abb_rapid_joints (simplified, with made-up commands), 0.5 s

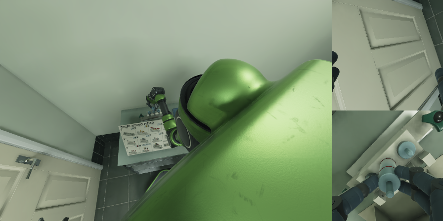R joints 32 12 91 27 -76 134, 530 -450 192, -3 0 -100, -97 -23 3, 21, tips 0 -19 145, 12 17 146, -12 20 146. L joints 36 -13 114 2 -96 -20, 427 421 184, 68 18 -71, -68 -18 -71, 126, tips 0 75 145, 12 -74 147, -12 -74 147. Torso joints 817. Base. Head -52 55. Camera 77 -58 992, 35 -45 -82, -79 -61 0
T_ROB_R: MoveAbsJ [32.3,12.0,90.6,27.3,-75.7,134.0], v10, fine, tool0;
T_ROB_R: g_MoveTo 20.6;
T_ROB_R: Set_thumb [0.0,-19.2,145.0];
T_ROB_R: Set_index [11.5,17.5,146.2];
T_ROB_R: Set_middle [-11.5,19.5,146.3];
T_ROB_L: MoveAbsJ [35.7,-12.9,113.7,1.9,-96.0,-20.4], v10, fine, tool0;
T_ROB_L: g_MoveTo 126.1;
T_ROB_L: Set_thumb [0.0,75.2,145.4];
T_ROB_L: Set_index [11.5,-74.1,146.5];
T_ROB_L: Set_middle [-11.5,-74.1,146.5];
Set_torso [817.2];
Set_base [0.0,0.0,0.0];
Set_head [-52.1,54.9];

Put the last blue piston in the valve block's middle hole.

T_ROB_R: MoveAbsJ [32.3,11.7,87.6,27.7,-72.7,132.4], v40, fine, tool0;
T_ROB_R: g_MoveTo 6.1;
T_ROB_R: Set_thumb [0.0,-8.7,141.7];
T_ROB_R: Set_index [11.5,9.4,143.5];
T_ROB_R: Set_middle [-11.5,9.1,143.2];
Set_head [-52.0,55.0];
